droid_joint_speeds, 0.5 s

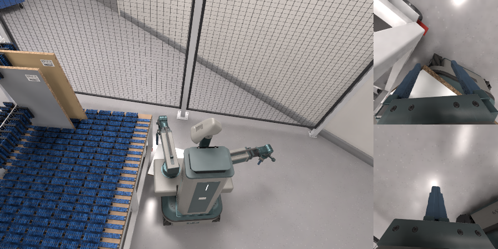R joints 79 15 35 0 -88 -124, 140 -620 258, 1 -3 -100, -70 71 -3, 0. L joints 7 5 5 -5 -108 -155, 382 229 270, -32 4 -95, 50 -84 -20, 80. Torso joints 7. Camera -801 306 2076, 60 -14 -79, -10 -99 10

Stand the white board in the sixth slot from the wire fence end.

[0.00, 0.000, 0.000, 0.00, 0.00, 0.00, 1.00, -0.08, 0.004, 0.004, 0.02, 0.02, 0.03, 0.01, 0.000]
